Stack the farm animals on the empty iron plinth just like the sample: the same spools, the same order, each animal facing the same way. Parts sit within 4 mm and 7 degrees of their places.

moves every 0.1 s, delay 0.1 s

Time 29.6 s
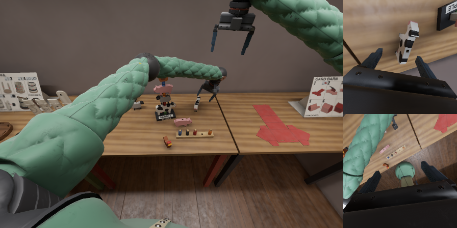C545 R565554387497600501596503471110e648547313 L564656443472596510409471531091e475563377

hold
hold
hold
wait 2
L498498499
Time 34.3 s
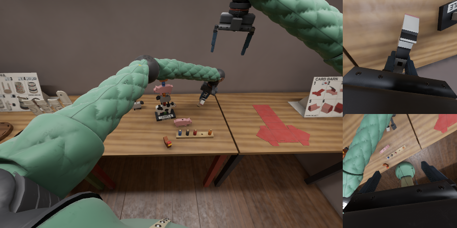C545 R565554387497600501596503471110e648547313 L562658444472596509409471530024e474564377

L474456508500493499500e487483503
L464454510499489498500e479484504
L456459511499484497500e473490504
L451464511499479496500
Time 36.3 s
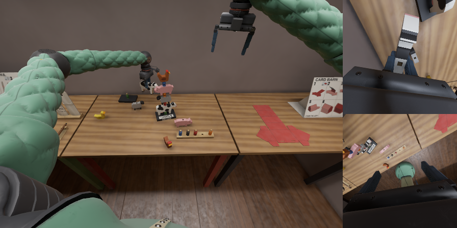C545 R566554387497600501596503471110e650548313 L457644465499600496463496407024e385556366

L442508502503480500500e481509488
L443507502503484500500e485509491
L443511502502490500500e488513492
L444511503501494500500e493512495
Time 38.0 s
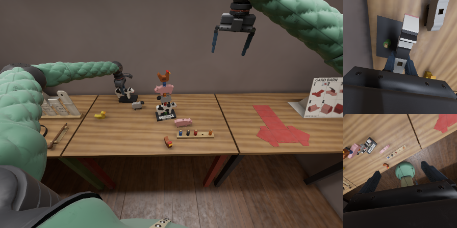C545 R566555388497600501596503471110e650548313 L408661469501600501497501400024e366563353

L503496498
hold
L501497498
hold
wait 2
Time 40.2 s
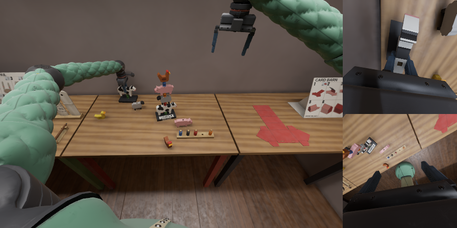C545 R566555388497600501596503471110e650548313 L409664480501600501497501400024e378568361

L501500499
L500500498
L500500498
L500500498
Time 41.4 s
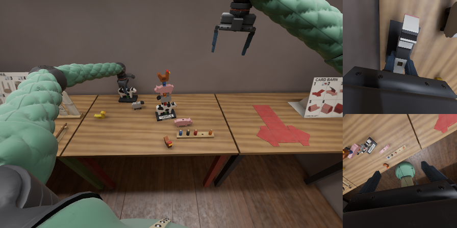C545 R566554388497600501596503471110e650548313 L409668480501600502498502400024e379569362

hold
L501498499500500500532
hold
hold
L500498498
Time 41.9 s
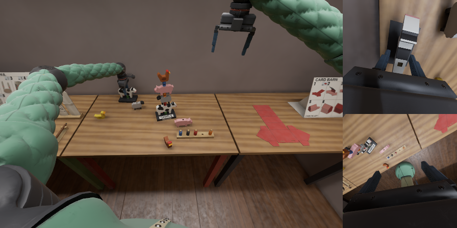C545 R566554388497600501596503471110e650548313 L409668480501600501498501400056e380569362

L500494498
L500486498
L501475498
L502463496
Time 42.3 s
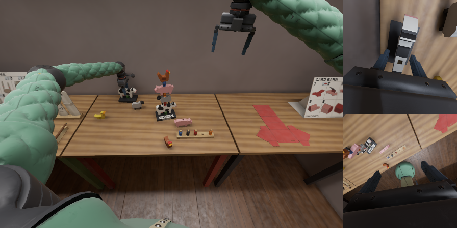C545 R566554388497600501596503471110e650548313 L409665480501600502497502400056e379568361

L505458489e497485499
L511460481e493483497
L518466469e486486491
L525474457e481490487
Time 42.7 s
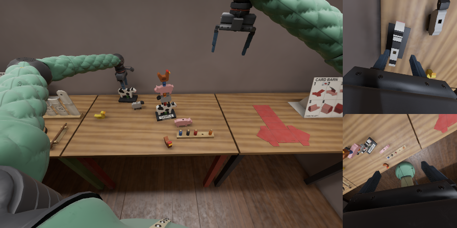C545 R566554387497600501596503471110e650548313 L413649475500600502498502400056e372560357

L530484449e482493487
L534491446499499500500e484495487
L536495444e488498490
L536500442e489502491
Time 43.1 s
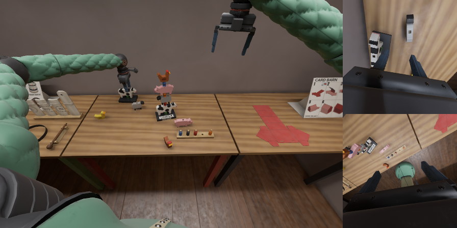C545 R566554388497600501596503471110e650548313 L426643454500600502498502400056e360554349

L536501443499499499500e493503494
L538503443e495503496
L539504445e500503500
L541506447500499500500e505503505
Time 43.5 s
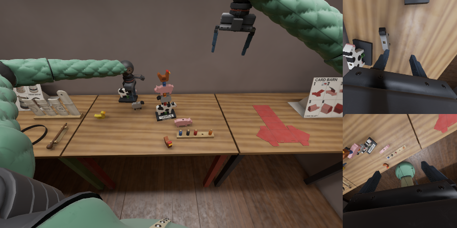C545 R566554388497600501596503471110e650548313 L441644430501600502499502400056e353554343

L541508449e508504508
L540509451499499500500e512507511
L543510452e516507515
L548510453e522507520
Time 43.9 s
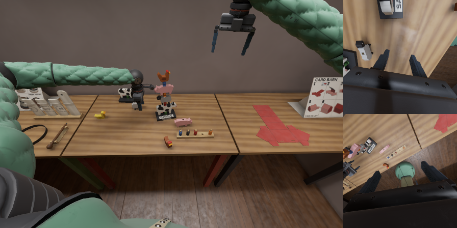C545 R566554388497600501596503471110e650548314 L458648409500600502501502400056e353554343

L551510458499499500500e528506525
L554511463e535509529
L557510467500499500500e542510532
L557510471e545509532
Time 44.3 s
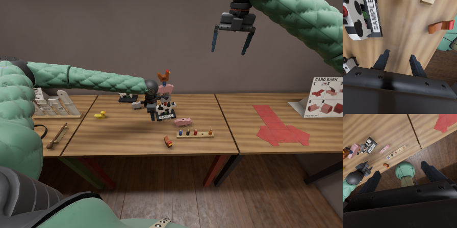C544 R566554388497600501596503471110e650548314 L481653392500600502502502400056e363557352

L557509476500499499500e549511531
L560507480e554511531
L561508485e559512530
L563509489500499500500
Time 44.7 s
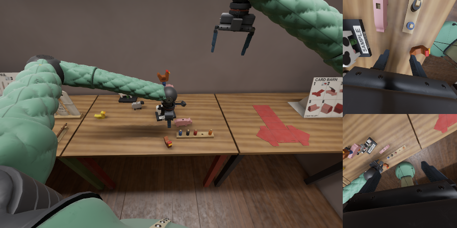C545 R566554388497600501596503471110e649548314 L505658383500600502503502400056e382560365

L561508493
L558508495e558515519
L553509495e557512516
L548509497
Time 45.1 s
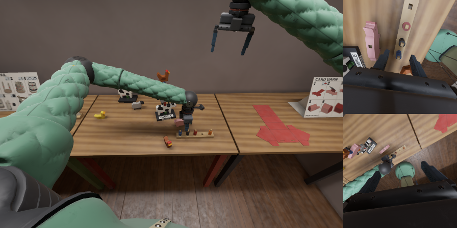C545 R565554388497600501596503471110e648548314 L531662380500600501504501400056e407565374

L538513498
L523517500
L510522500
L503524499
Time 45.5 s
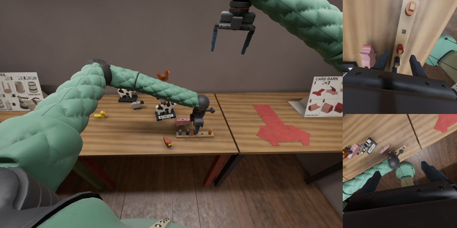C545 R565554388497600501596503471110e648547314 L544669380500600502504502400056e423569378

L500522499e509515499
L499517499e508511499
L500511500
L500508499
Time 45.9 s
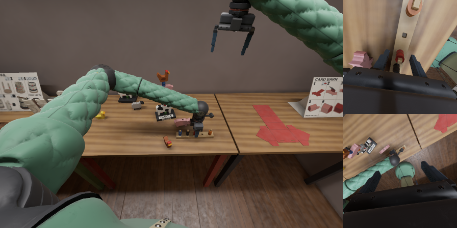C545 R565554388497600501596503471110e648548314 L545678380500600502504502400056e426575378

L500504499
hold
L500499499
hold
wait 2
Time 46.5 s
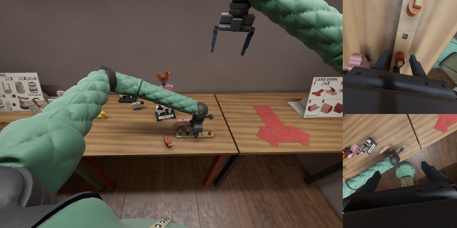C545 R565554388497600501596503471110e648548314 L545681380500600502504502400056e426577378

hold
L498499499
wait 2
L500499499
hold
L500499499500500500460
L500498499500500500460
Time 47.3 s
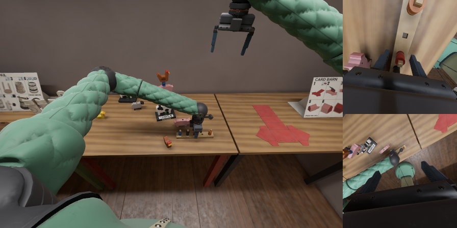C545 R565554388497600501596503471110e648548314 L544681380500600502504502400056e426577377

L500498499500500500460
L500498499500500500460
L500499499500500500474
hold
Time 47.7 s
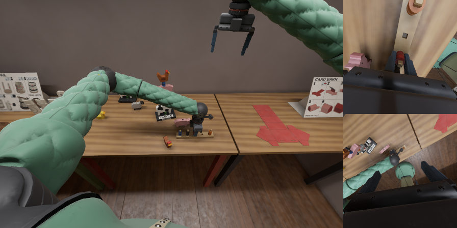C545 R565554388497600501596503471110e648548314 L544681380500600502504502400021e426577377

hold
hold
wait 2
L499498500
L499495499
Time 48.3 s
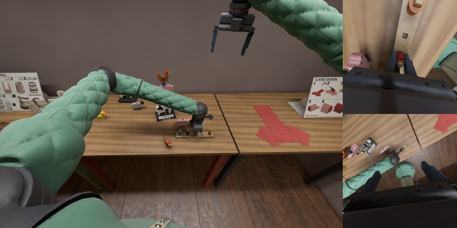C545 R565554388497600501596503471110e648548314 L545681380500600501504501400021e426577377

L499490499
L499483499
L500478499
L500476498
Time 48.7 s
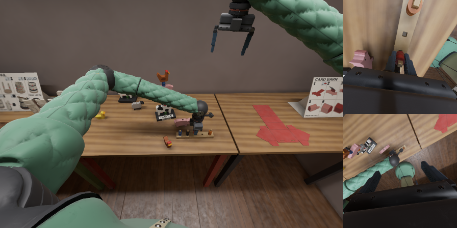C545 R565554388497600501596503471110e648548314 L544676380500600502504502400021e425575377

L500477498e503489502
L500480499
L501487499
L500493499
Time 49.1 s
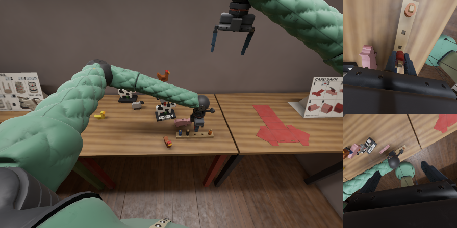C545 R565554388497600501596503471110e648548314 L544667380500600502504502400021e423569378

hold
L500498499
hold
L500497499
L499492501
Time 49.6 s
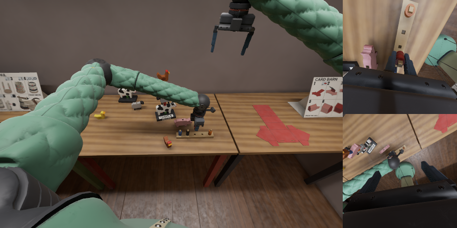C545 R565554388497600501596503471110e648548314 L544666380500600502504501400021e423569378

L496484503
L487472505
L477465506
L463462508e464480493
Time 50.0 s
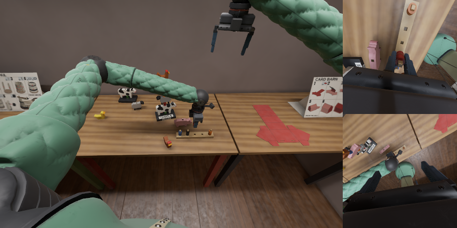C545 R565554388497600501596503471110e648548313 L540658382500600502504502400021e419565378

L452466507e456482489
L444470507
L441476507e448489481
L441478509500501500500e450490479
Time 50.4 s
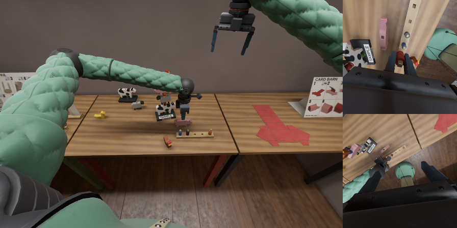C545 R565554388497600501596503471110e649548314 L520644386501600502504502400021e399557372

L442481511e452492476
L443485513500501501500e457495476
L443488516e459496475
L442489522500501501500
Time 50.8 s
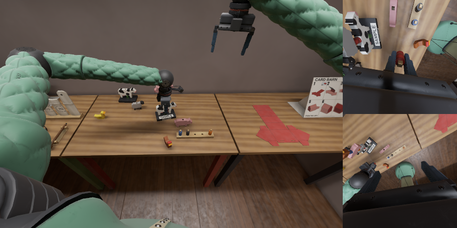C545 R566554388497600501596503471110e649548314 L495638391501600502503502400021e376552361

L442491527
L445494531500501500500
L447495535500501500500e479501482
L450497538500501501500e488499489
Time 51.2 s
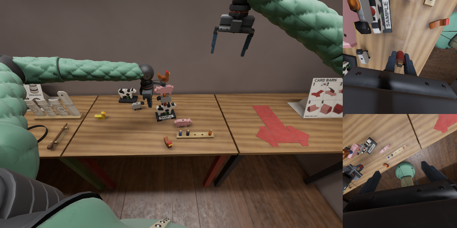C544 R566555388497600501596503471110e650548314 L470636404501600501501501400021e359553348

L452498540501501501500e490501491
L454498542e496502496
L456499543501501500500e501502501
L459500543e505503505
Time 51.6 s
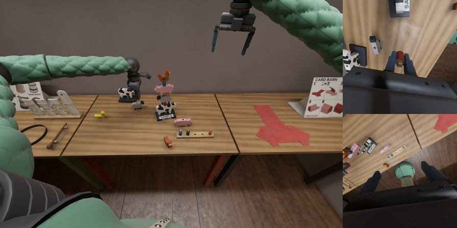C545 R566554388497600501596503471110e650547314 L449634422501600501500501400021e352551342

L458500546501501500500
L459502547501501501500
L463504547501501501500
L465506548e523506521
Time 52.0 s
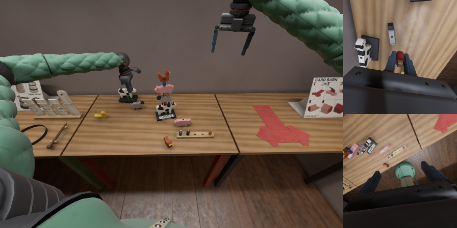C545 R566554388497600501596503471110e650548313 L432636442501600501498501400021e353552342

L466507550e527506525
L467507551e532509527
L469510551e539513532
L475512546
